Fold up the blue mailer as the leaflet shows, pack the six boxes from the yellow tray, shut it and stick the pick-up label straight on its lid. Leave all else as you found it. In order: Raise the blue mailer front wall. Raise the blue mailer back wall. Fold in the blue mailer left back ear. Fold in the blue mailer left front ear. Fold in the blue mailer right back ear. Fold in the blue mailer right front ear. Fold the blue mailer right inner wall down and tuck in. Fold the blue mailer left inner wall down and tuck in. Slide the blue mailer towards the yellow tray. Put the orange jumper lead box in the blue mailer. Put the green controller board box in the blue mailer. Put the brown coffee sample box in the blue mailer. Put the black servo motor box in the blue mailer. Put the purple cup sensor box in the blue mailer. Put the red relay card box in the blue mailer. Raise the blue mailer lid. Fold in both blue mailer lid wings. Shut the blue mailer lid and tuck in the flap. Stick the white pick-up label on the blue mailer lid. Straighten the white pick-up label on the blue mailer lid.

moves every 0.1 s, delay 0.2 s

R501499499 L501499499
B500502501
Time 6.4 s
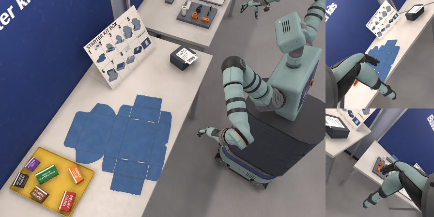C559 R635778579501600500419501559081t513490603i518589604m503589605e727743574 L552762369501600500581500441081t513510603i518411604m503411605e571710423

B499508502
B499516504
B499525506
B498533508
L498501496 B497540509
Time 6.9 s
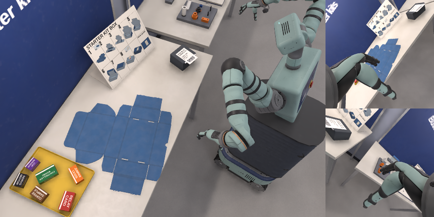C559 R633778576501600500419501559081t513490603i518589604m503589605e724743572 L551761366500600500581499441081t513510603i518411604m503411605e570710419

B496546511
B496552512
B496557514
B495561515
B495564515
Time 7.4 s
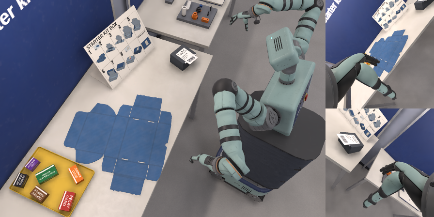C559 R613778551501600500417501555081t513490603i518589604m503589605e707743553 L541762337500600500584500445081t513510603i518411604m503411605e559710395

B495567516
R501498499 B494569517
B494570517
B495568516
B495567516
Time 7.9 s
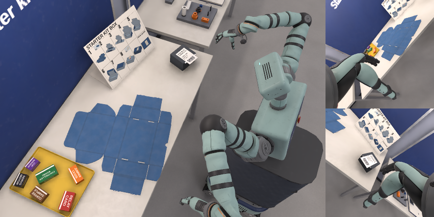C559 R588778514501600500413501550081t513490603i518589604m503589605e683743523 L529762297501600500587499450081t513510603i518411604m503411605e544710356

B495565516
B495560515
B496556514
B496551512
B497545511
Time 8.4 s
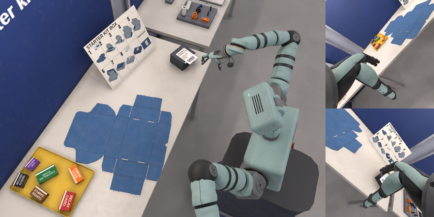C559 R566778478501600501410501544081t513490603i518589604m503589605e659743492 L520762256501600500590499456081t513510603i518411604m503411605e532710317

B497539509
B498532507
B498524506
B499515504
B500507502
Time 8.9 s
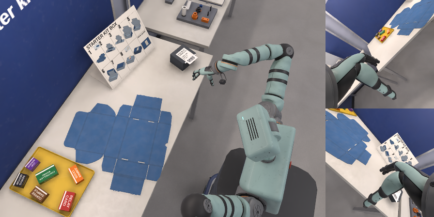C559 R554777454501600501409501541081t513490603i518589604m503589605e646743471 L516762232501600501591500459081t513510603i518411604m503411605e525710291

hold
hold
hold
hold
hold
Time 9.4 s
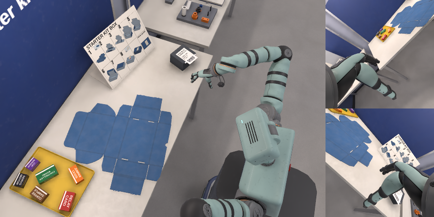C559 R552778452501600500409501541081t513490603i518589604m503589605e643743467 L516762229501600500591499459081t513510603i518411604m503411605e523710286

hold
hold
hold
hold
hold
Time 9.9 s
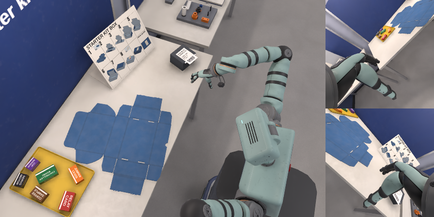C559 R552778452501600501409501541081t513490603i518589604m503589605e643743467 L516762229501600500591499459081t513510603i518411604m503411605e523710286

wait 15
R501499499
R499499496497500501500
R496500491492501501500
R493502484486502502500
R490502476479503503500
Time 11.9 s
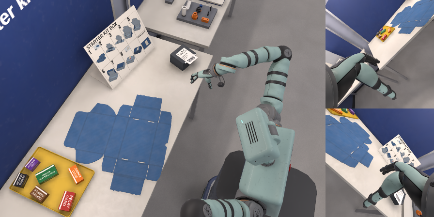C559 R551778451501600497409502541081t513490603i518589604m503589605e643743467 L516762229501600500591499459081t513510603i518411604m503411605e523710286

R486500469472505503500
R483496463465507502500
R481491458458508501500
R480484455451511499500
R478475457445513495500
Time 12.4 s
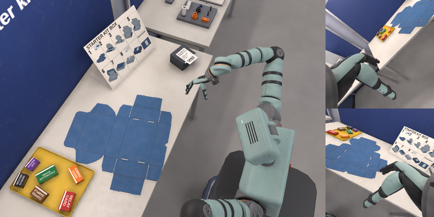C559 R543777433494585448412520544081t513490603i518589604m503589605e636748471 L516762229501600500591499459081t513510603i518411604m503411605e523710286

R476467462439515490500e476524508
R473461471433516484500e476525507
R469457484428516478500
R464459499425515472500e472534503
R460466515422514466500
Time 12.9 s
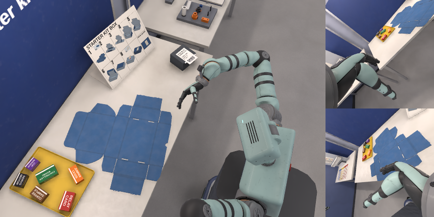C559 R528757413477493403432573511081t513490603i518589604m503590605e624759475 L516762229501600500591499459081t513510603i518411604m503411605e523709286

R456480527420511461500
R453498535418508457500
R452518538417505454500
R453538535417503452500
R455555525419502451500
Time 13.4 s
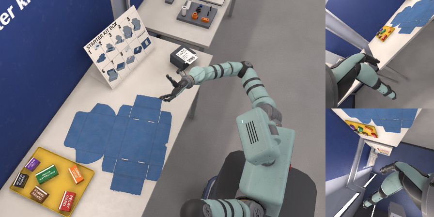C559 R501746430425435490476541412081t513490603i518589604m503590605e609779475 L516762229501600500591499459081t513510603i518411604m503411605e523709286

R458566511424503451500e470532483
R461571494431505450500
R467568476443506450500
R475556465459506454500
R484544460473505458500
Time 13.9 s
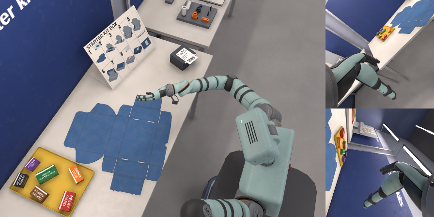C559 R479781438409533524460441430081t513490603i518589604m503590605e594796467 L516762229501600500591499459081t513510603i518411604m503411605e524710286

R492532459483504462500
R498522462491504467500
R502514468496503472500
R505509473499502476500
R507505478501502480500
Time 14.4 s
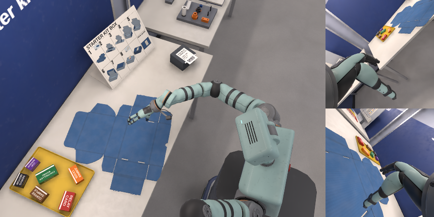C559 R472807414466594498412467466081t513490603i518589604m503590605e572792455 L516762229501600500591499459081t513510603i518411604m503411605e524710286

R508502483502502484500
R507500488502501489500e487493486
R505498492501501493500
R503498497501500496500
hold
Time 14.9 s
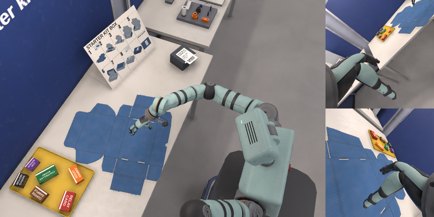C559 R476810404496600500405497469081t513490603i518589604m503590605e562784447 L516762229501600500591499459081t513510603i518411604m503411605e524709286

R502499500500500500500
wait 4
R502497501
hold
R502497500
hold
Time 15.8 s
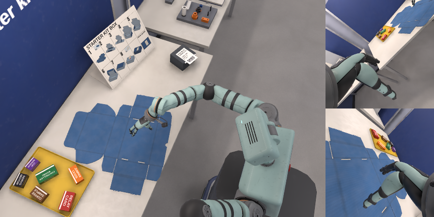C559 R477810404499600501405499469081t513490603i518589604m503590605e561783446 L516762229501600500591499459081t513510603i518411604m503411605e524709286

hold
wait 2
L502498499499499499500
L504498496498497498500
L505498493497496497500
L506498491495494496500
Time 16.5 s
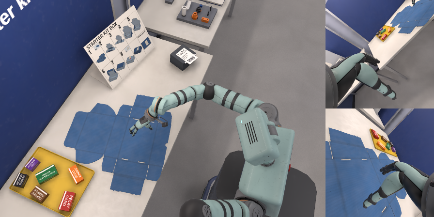C559 R477809404499600501405499469081t513490603i518589604m503590605e561783446 L516762229501600500592499460081t513510603i518411604m503411605e523710286

L508497488494492495500
L510496486492491493500
L511495485490490492500
L512493483489489491500
L513490482487488490500e479529497
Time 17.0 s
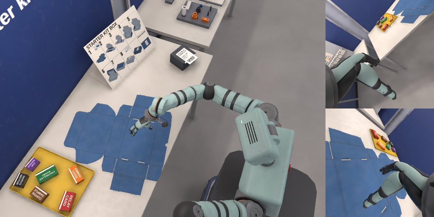C559 R477809403499600501405499469081t513490603i518589604m503590605e561783446 L519761222511599490595487473081t513510603i518411604m503411605e518715286

L514486482485487490500
L514483482483486489500
L513479483482486488500e481539493
L511475485480486487500
L509471487477487485500
